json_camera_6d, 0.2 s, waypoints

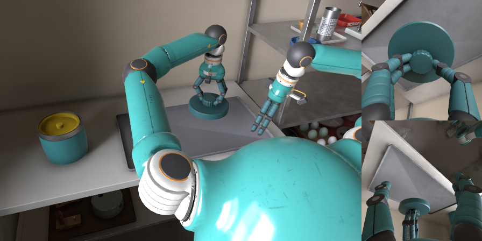R 270 -11 935, -23 71 67, -46 52 -72, 126, tips 0 -75 146, 12 74 147, -12 74 147. L 104 -81 1055, -2 80 61, -95 -21 24, 37, tips 0 27 145, 12 -27 146, -12 -27 146. Base. Camera 1534, 2 -80 -60
{"right": {"position": [0.270, -0.011, 0.935], "rotation": [0.856, 0.475, -0.205, -0.462, 0.524, -0.716], "gripper": 0.126, "thumb": [0.000, -0.075, 0.146], "index": [0.012, 0.074, 0.147], "middle": [-0.012, 0.074, 0.147]}, "left": {"position": [0.104, -0.081, 1.055], "rotation": [-0.323, 0.567, -0.758, -0.946, -0.214, 0.243], "gripper": 0.037, "thumb": [0.000, 0.027, 0.145], "index": [0.012, -0.027, 0.146], "middle": [-0.012, -0.027, 0.146]}, "base": [0.000, 0.000, 0.000]}

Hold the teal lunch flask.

{"right": {"position": [0.220, -0.007, 0.929], "rotation": [0.825, 0.549, -0.131, -0.462, 0.522, -0.717], "gripper": 0.126, "thumb": [0.000, -0.075, 0.146], "index": [0.012, 0.074, 0.147], "middle": [-0.012, 0.074, 0.147]}, "left": {"position": [0.062, -0.086, 1.035], "rotation": [-0.222, 0.583, -0.781, -0.975, -0.155, 0.162], "gripper": 0.022, "thumb": [0.000, -0.004, 0.132], "index": [0.012, -0.002, 0.137], "middle": [-0.012, -0.002, 0.137]}, "base": [0.000, 0.000, 0.000]}
